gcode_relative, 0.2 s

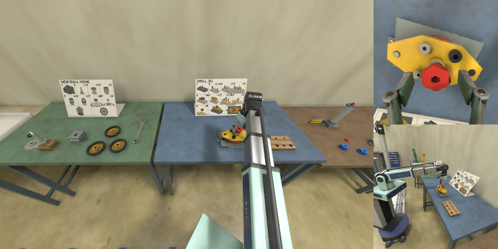R 665 243 127, 1 0 -100, -79 61 0, 70. Base. Camera 22 216 716, 58 40 -71, 56 -83 0

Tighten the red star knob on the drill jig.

G91 G1 X0.0 Y0.0 Z0.0 A0.0 B0.0 C0.3 S30.0
